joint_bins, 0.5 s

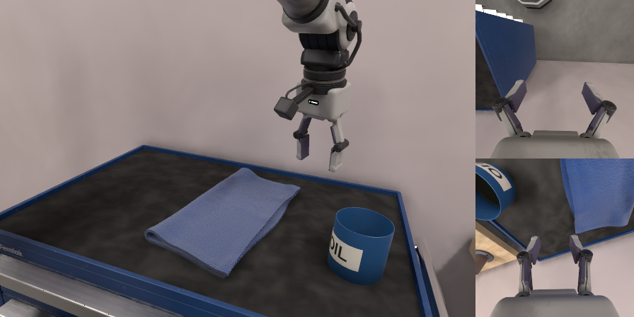R joints 123 25 49 -14 -61 8, 708 -513 125, 18 -6 -98, 42 91 2, 54. L joints 151 0 94 0 -57 0, 563 247 199, 0 0 -100, 0 100 0, 96. Torso joints 698. Camera 150 -551 321, 88 30 -36, 34 -94 5

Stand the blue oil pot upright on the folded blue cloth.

153 163 151 98 102 143 255 128 128 128 128 128 128 255 128
